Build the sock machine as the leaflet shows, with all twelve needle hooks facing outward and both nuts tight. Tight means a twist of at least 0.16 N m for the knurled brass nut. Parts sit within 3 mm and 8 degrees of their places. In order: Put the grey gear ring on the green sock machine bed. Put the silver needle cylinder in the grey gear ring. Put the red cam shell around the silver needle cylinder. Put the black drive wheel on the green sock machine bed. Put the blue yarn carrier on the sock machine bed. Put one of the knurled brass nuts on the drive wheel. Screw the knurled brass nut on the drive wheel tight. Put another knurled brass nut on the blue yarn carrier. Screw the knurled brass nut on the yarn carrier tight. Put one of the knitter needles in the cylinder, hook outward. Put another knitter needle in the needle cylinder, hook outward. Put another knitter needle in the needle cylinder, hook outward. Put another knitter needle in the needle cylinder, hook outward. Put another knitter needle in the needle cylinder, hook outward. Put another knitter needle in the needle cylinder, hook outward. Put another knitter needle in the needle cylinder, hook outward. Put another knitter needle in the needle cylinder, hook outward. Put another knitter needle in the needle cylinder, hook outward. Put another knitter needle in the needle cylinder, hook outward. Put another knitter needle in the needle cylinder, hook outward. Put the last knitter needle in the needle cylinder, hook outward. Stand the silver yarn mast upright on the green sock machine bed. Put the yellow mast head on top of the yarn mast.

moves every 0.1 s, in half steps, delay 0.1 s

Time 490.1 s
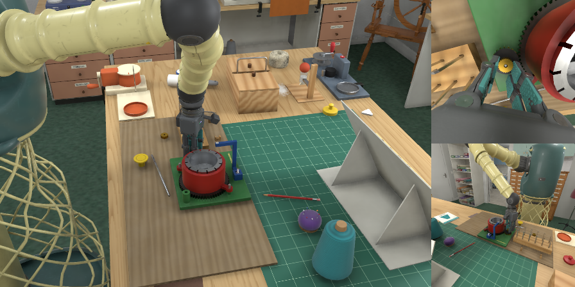C536 R485711537500600500464500407026e490568452

R503500508500550500500
R505500507500552500500
R505500507500552500500e500508497
R503500505500550500500
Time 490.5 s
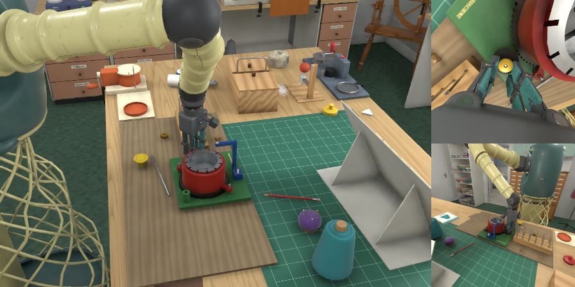C536 R486711538500600500432500427026e490569452

R505500504500550500500e501510496
R506500505500550500500
R506500505500550500500e501508496
R507500504500550500500
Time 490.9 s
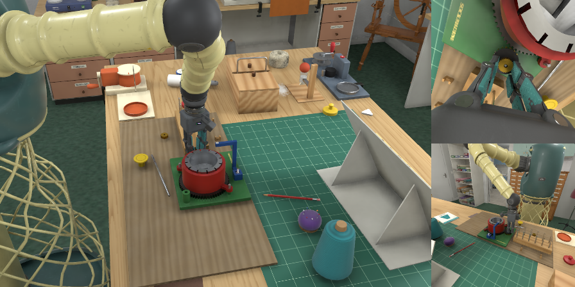C536 R487711539500600500408500462026e491571451

R506500502500550500500e501508496
R506500502500552500500
R507500501500552500500
R507500501500550500500e500508494
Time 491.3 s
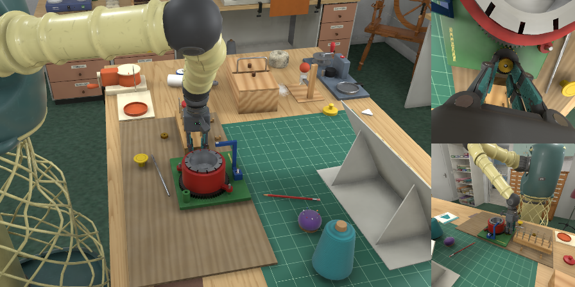C536 R488711539500600500400500495026e491572451

R507500501500550500500
R506500500500550500500e500508494
R506500500500550500500
R506500500500550500500e499508492
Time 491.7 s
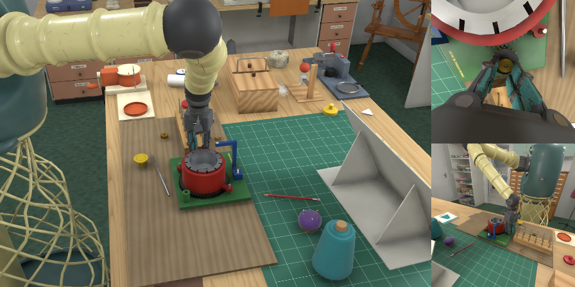C536 R490711539500600500405500532026e491573449

R505500497500550500500
R505500497500552500500
R505500497498552499500e499506492
R504500495498550499500
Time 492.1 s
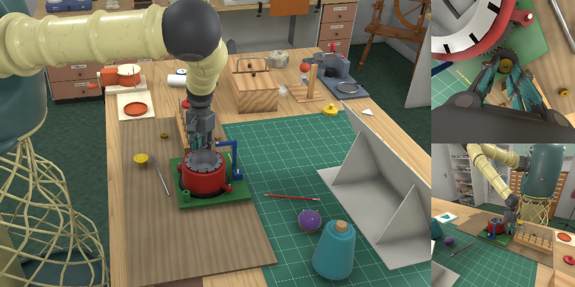C536 R491711538500600500428500569026e490575447

R504500495500550500500
R504500495500550500500e498506490
R503500497500548500500
R501500496500540500500
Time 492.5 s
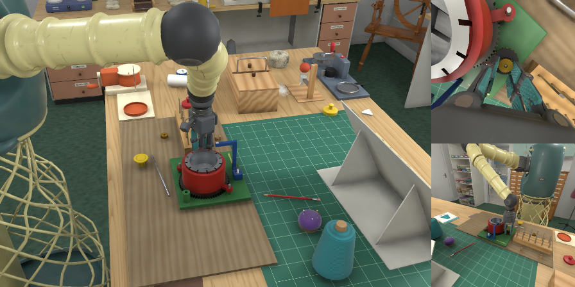C536 R492711537499600500454500589026e490575446

R501500498500528500500
R500500500500514500500
hold
hold
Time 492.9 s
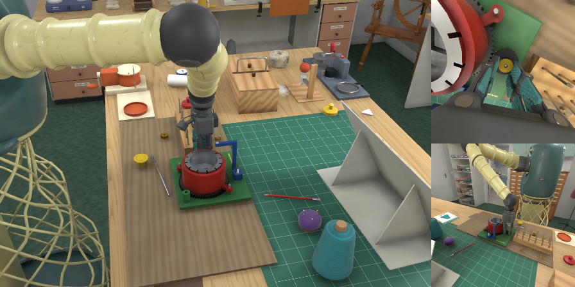C536 R492711536499600500470500595026e490576445

hold
R499498502500500500515
R499498502500500500507
hold
hold
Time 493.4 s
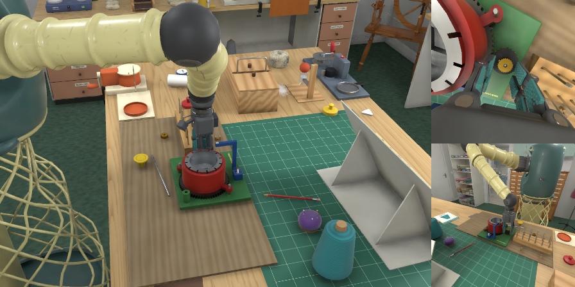C536 R492711537499600500470500595033e490575445

R500500500500498500500
R499500502500482500500e501504498
R498500506500464500500
R496500507500444500500e502496510
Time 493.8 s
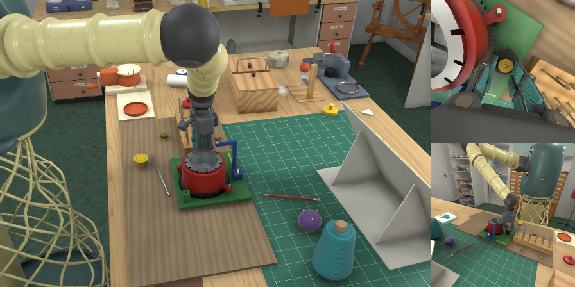C536 R492711537499600500462500592033e490576445

R495500509500430500500
R492498509501424498500e501494511
R491498508501424498500
R489500506500424500500e502494513
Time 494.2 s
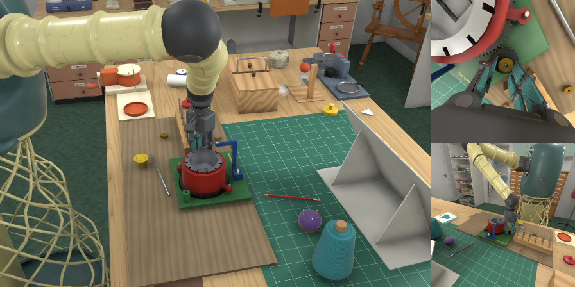C536 R491711539500600500417500556033e490574448

R490500505500424500500
R489500504500424500500e501494508
R487498502500424500500
R489498501500424500500e500494506
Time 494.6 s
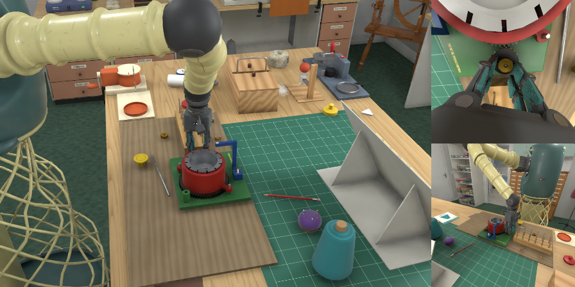C536 R489711539500600500400500509033e491573450

R490498499500424500500
R490500496500422500500e499492504
R491500495500422500500
R490500494500424500500e499492502
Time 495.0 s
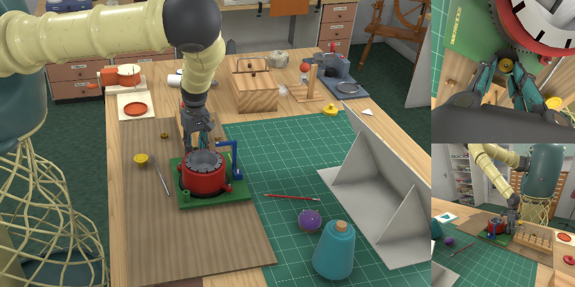C536 R487711539500600500416500446033e490570452

R491498495500424500500
R492500493500424500500e499492502
R494500492500424500500
R495500490500424500500e497492500
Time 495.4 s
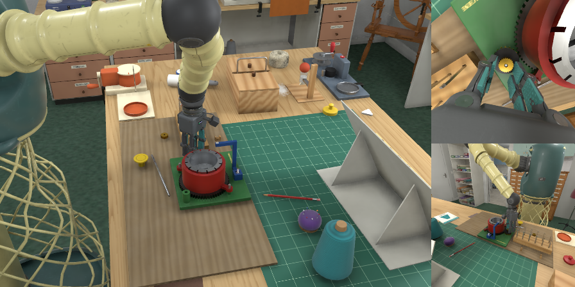C536 R485711537500600500458500409033e490568452

R497498492500426500500
R498500493500442500500e498494499
R500500494500460500500
R500500497500478500500
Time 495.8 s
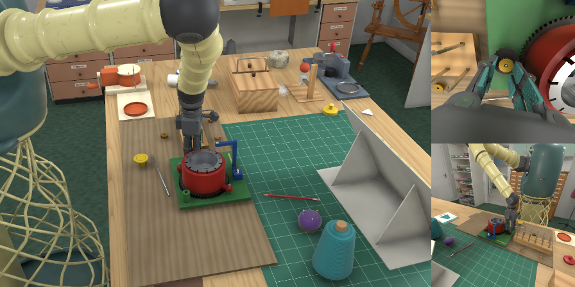C536 R484711536500600500498500400033e490567452

R498500499500492500488
R499500502
hold
hold
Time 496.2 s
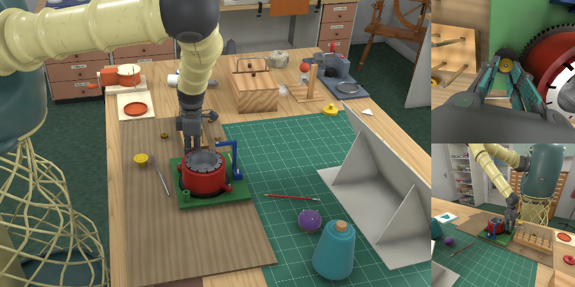C536 R484711535500600500504500400025e490566452

R499498502500502500500
R500498503500512500500
R499498504500524500500e501506498
R499500507500538500500
R501500508500546500500e501508498
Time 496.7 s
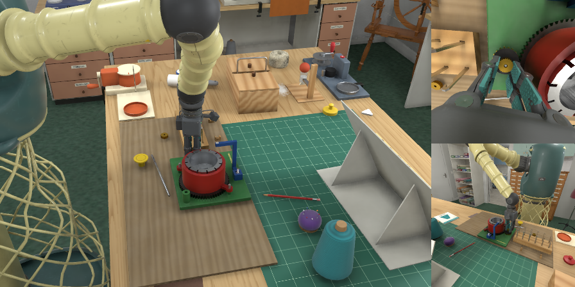C536 R484711536500600500495500400025e490567452

R501500508500550500500
R502500507500552500500e501510496
R502500507500552500500
R502500507500552500500e501508498
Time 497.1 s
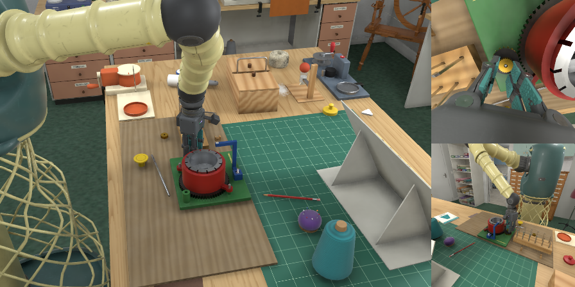C536 R485711537499600500456500410025e490569452

R502500507500552500500
R503500505500550500500e503510497
R503500505500550500500
R503500505500552500500e501508498
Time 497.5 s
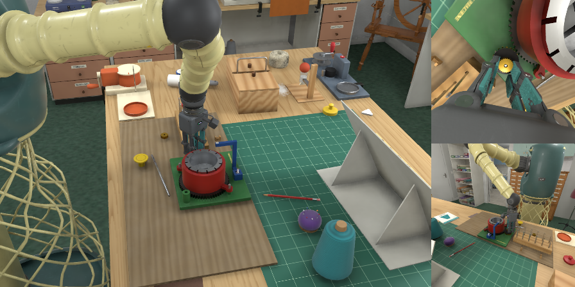C536 R486711538499600500425500433025e491570452

R505500504498552499500
R505500504500550500500e501508496
R505500504500550500500
R505500504500550500500e500510494
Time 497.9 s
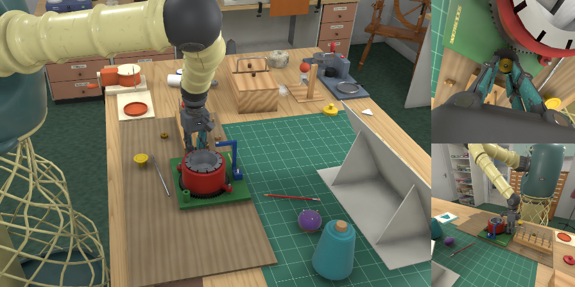C536 R487711539500600500406500467025e491571451

R506500502500550500500
R506500502500552500500
R504500501500552500500e502508494
R506500500500550500500
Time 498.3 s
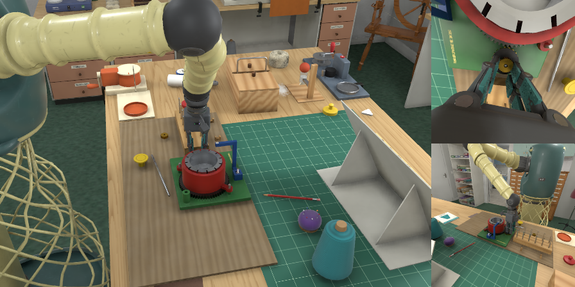C536 R488711539499600500400499500025e491572451

R506500500500550500500
R506500500500550500500e498508493
R504500498500550500500
R504500498500552500500e498508490
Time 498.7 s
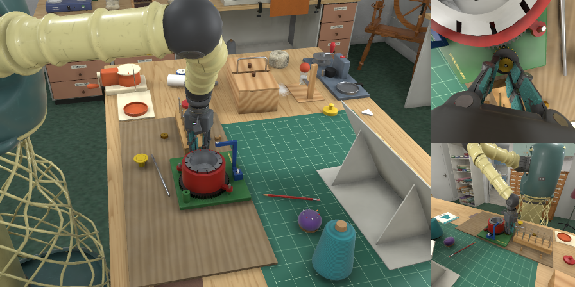C536 R490711539499600500407499537025e491574449

R504500498498552499500
R503500497498550499500e499508492
R504500495500550500500
R502500494500552500500
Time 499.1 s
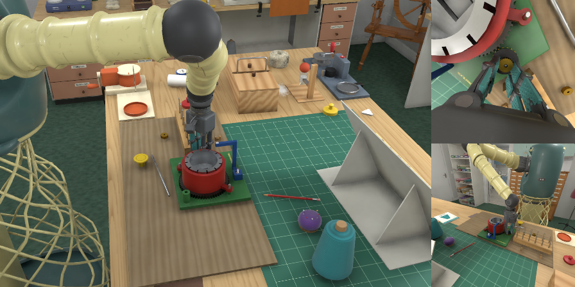C536 R491711538500600499427500569025e490575447

R502500494500552500500e499506492
R501500496500548500500
R500500497500538500500
R500500497500528500500
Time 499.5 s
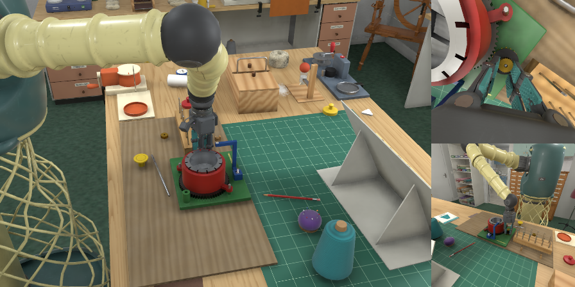C536 R492711537499600500461500592024e490576445

hold
R499500502500504500500e498506496
hold
hold
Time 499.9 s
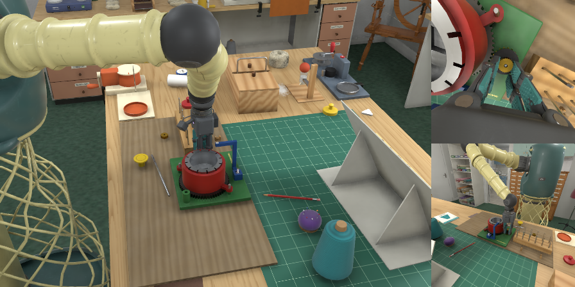C536 R492711536499600500470500595024e490576445

hold
R499498502500500500515
R499498502500500500508
hold
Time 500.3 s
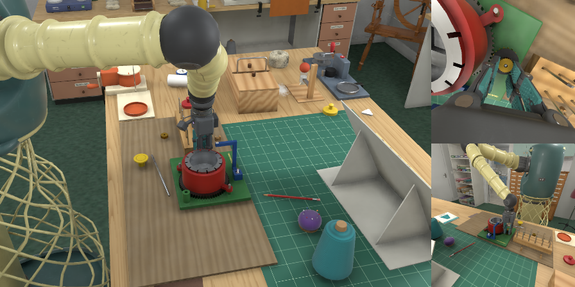C536 R492711537499600500471500596031e490576444

hold
R500500500500496500500
R499500502500482500500
R498500506500464500500
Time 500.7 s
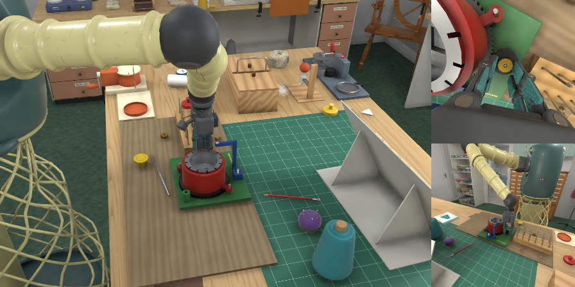C536 R492711537499600500468500595033e490576445

R495498509500444500500e502496510
R495498509500430500500
R493500508500426500500e504496511
R491500508500424500500
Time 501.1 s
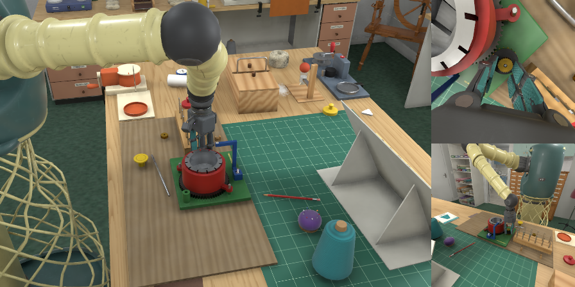C536 R491711538499600500431500572033e490575447

R489500506500424500500e502494513
R490500505501424498500
R487500502500424500500e500494506
R489498501500424500500
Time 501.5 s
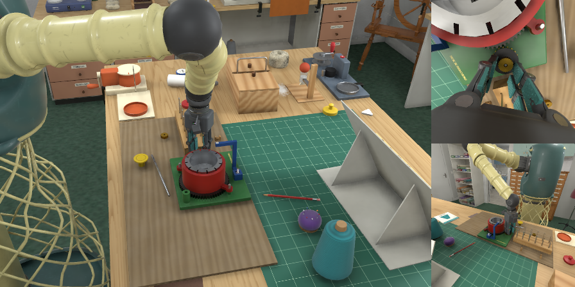C536 R490711539500600500405500530033e491574449

R489498501500424500500e501492508
R489498501500422500500
R490500499500424500500e500492506
R491500495500424500500
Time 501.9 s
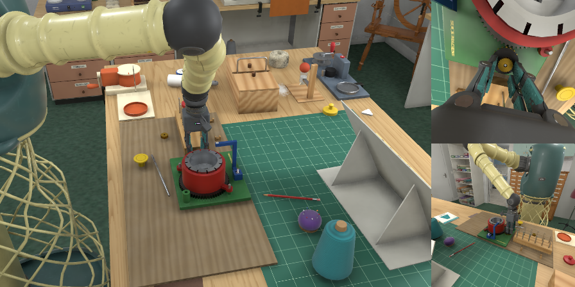C536 R487711539500600500406500466033e491571451

R491500492500424500500e499492502
R492498493500422500500
R492500493500424500500e497492500
R494500492500424500500
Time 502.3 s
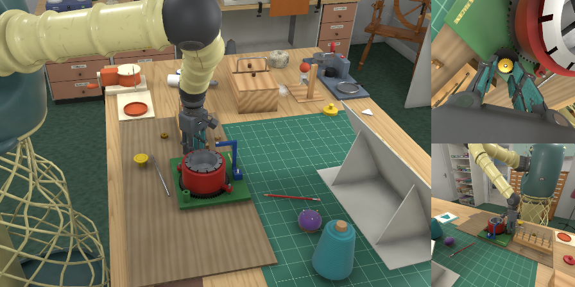C536 R485711538500600500440500420033e490569452

R495500490500424500500e497492500
R498498493500426500500
R498500493500440500500e498494499
R498500496500460500500
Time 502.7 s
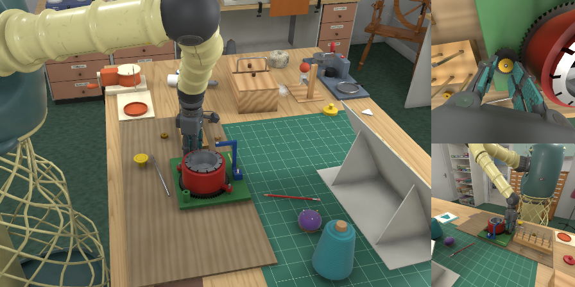C536 R485711536500600500485500401033e490567452

R498500496500480500500
R498498499500494500489
hold
hold
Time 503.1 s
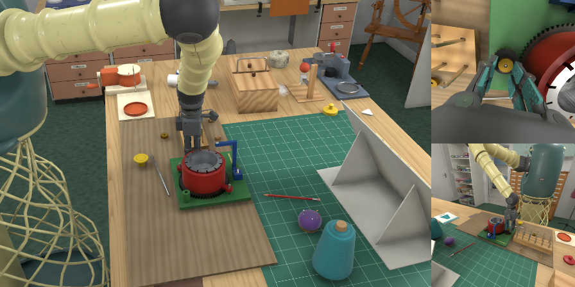C536 R484711535500600500504500400029e490567452

hold
hold
R500500503500510500495
R500500506500524500500
R499500507500538500500e503508500
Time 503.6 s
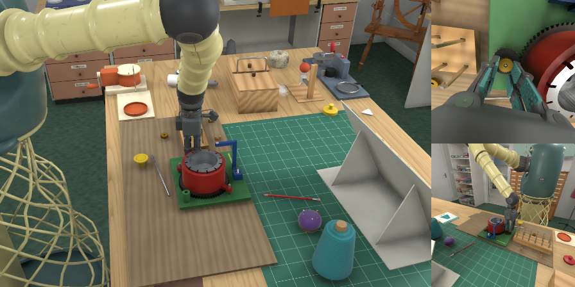C536 R484711536500600500498500400026e490567452

R501500508500546500500
R501500508500550500500e501510498
R501500508500552500500
R503500508500552500500
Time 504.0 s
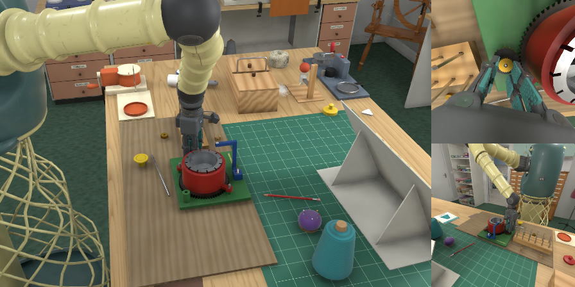C536 R485711537500600500464500407026e490568452

R503500508500550500500e501510498
R503500508500550500500
R505500507500552500500
R505500507500552500500e503508497
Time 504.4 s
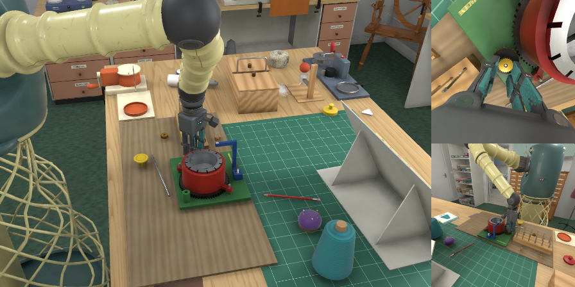C536 R485711538500600500436500423026e490570452

R503500505500552500500
R505500504500550500500
R505500504500550500500e501510493
R505500504500552500500
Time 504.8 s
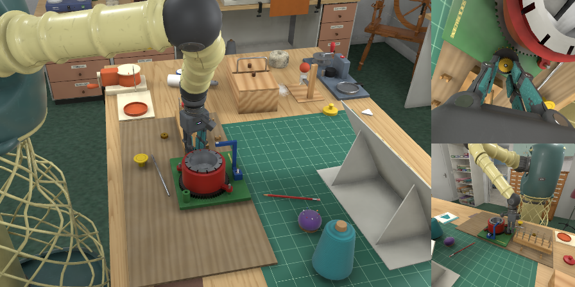C536 R487711539500600499410500457026e491571451

R506500502500552500500
R504500501500550500500e501508493
R504500501500550500500
R504500501500552500500
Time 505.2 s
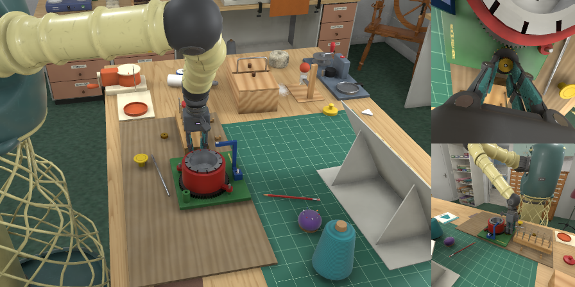C536 R488711539500600499401500490026e491573451

R506500500500552500500e498508493
R506502500500550500500
R504502498501550498500
R504502498501550498500e501508490
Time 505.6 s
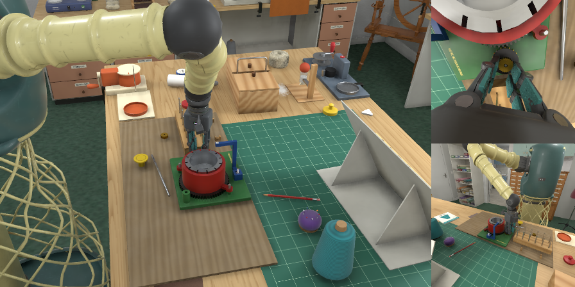C536 R490711539499600499404500528026e491574449

R504502498500550500500
R504502495500552500500
R504502495500552500500e498508490
R504502495500550500500
